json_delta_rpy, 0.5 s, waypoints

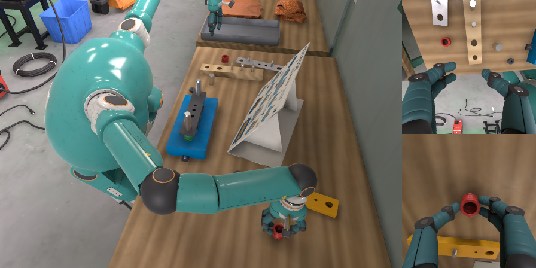R 537 -477 30, 0 0 -100, -96 28 0, 31, tips 0 -24 146, 12 25 147, -12 24 147. L 407 380 214, 0 0 -100, -36 -93 0, 45, tips 0 31 145, 12 -30 146, -12 -31 146. Base. Camera 310 -838 784, 2 70 -71, 100 -4 -1

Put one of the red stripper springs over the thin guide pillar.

{"right": {"position": {"x": 0.0, "y": 0.0, "z": -0.7}, "grip": 0.09, "thumb": {"thumb_x": 0.0, "thumb_y": 16.0, "thumb_z": -5.4}, "index": {"index_x": 0.0, "index_y": -12.2, "index_z": -3.6}, "middle": {"middle_x": 0.0, "middle_y": -12.4, "middle_z": -3.4}}, "left": {"position": {"x": -0.2, "y": 0.2, "z": -0.3}, "thumb": {"thumb_x": 0.0, "thumb_y": -0.2, "thumb_z": 0.0}, "index": {"index_x": 0.0, "index_y": 0.4, "index_z": -0.1}}, "base": {"forward": 0.1, "left": 0.1, "turn_left": 0.0}}
